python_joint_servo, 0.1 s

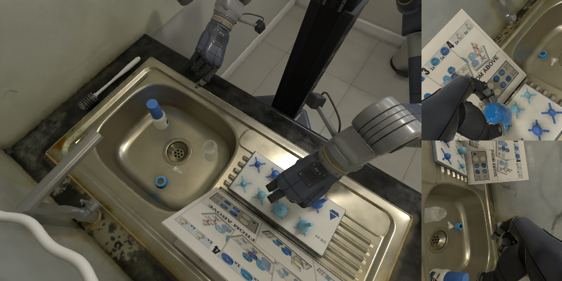R joints 48 57 -87 131 15 -89 15, 453 -137 313, 44 -38 -81, 76 64 11, 41, tips 15 8 124, 15 85 125, 6 43 74, -10 40 66, -21 39 60. L joints 45 59 -52 92 50 -89 10, 557 225 312, -6 -4 -100, -96 26 5, 36, tips 15 -21 125, 24 -71 125, 6 -72 125, -10 -42 56, -22 -42 51. Torso joints 637. Base. Camera 748 197 835, -28 -30 -91, -66 75 -4
right.servo_j([0.843, 0.992, -1.513, 2.279, 0.264, -1.546, 0.263])
right.gripper.move(0.041)
right.move_thumb(0.015, 0.008, 0.124)
right.move_index(0.015, 0.085, 0.125)
right.move_middle(0.006, 0.043, 0.074)
right.move_ring(-0.010, 0.040, 0.066)
right.move_little(-0.021, 0.039, 0.060)
left.servo_j([0.778, 1.021, -0.906, 1.611, 0.871, -1.550, 0.180])
left.gripper.move(0.036)
left.move_thumb(0.015, -0.021, 0.125)
left.move_index(0.024, -0.071, 0.125)
left.move_middle(0.006, -0.072, 0.125)
left.move_ring(-0.010, -0.042, 0.056)
left.move_little(-0.022, -0.042, 0.051)
torso.move(0.637)
base.move(0.000, 0.000, 0.000)

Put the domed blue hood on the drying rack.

right.servo_j([0.926, 0.959, -1.446, 2.273, 0.398, -1.531, 0.253])
right.move_little(-0.022, 0.039, 0.060)
left.servo_j([0.793, 0.997, -0.913, 1.587, 0.859, -1.518, 0.143])
left.gripper.move(0.021)
left.move_thumb(0.015, -0.030, 0.123)
left.move_index(0.023, -0.068, 0.124)
left.move_middle(0.006, -0.068, 0.124)
left.move_little(-0.021, -0.042, 0.051)
